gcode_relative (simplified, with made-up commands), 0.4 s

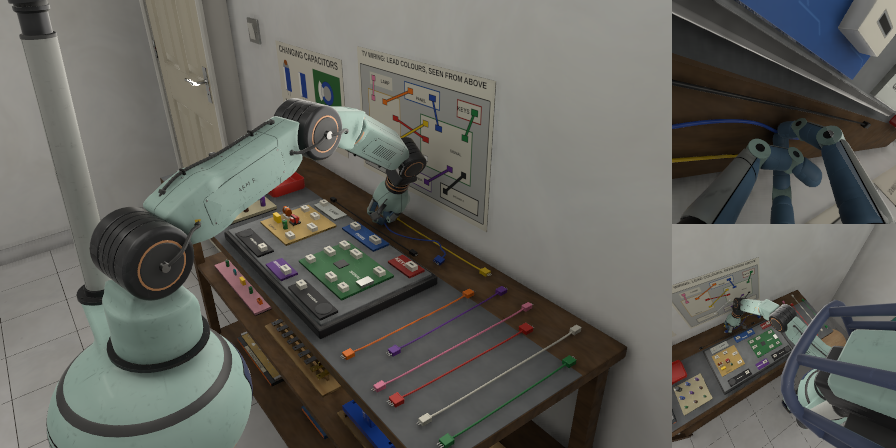R 651 286 12, 4 47 -88, 7 88 47, 10, tips 0 28 102, 6 -2 141, -5 -1 141. Base. Camera -118 -802 758, 43 76 -49, 84 -53 -8

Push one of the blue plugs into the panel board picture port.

G91 G1 X0.0 Y0.0 Z0.0 A0.0 B0.0 C0.0 S20.7
M100 (thumb) 0.0 -0.1 -1.3
M100 (index) 17.5 10.3 8.3
M100 (middle) -16.4 9.3 8.3
